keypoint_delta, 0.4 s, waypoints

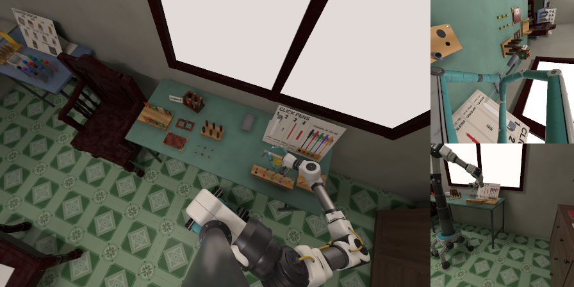R 296 1082 372, -64 53 55, 0 -72 69, 5, tips 0 -14 167, 6 4 166, -4 4 167. Base. Head 39 69. Camera 2038, 0 93 36, 100 0 0

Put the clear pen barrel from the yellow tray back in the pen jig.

R490517466506453547520461537t500503499i498499498m503497497 B500500500
